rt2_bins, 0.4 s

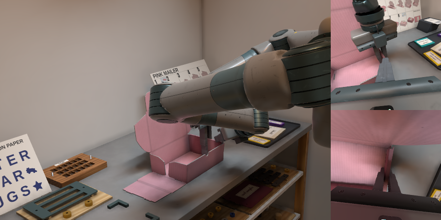R 652 -177 22, 1 -6 -100, 6 -100 6, 12. L 591 -171 91, 80 -30 -52, -32 -95 6, 0. Base. Camera -241 964 646, 66 -69 -30, -73 -69 -4

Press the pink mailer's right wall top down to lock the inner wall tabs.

0 129 127 127 136 129 128 243 132 181 157 141 164 142 255 128 128 128
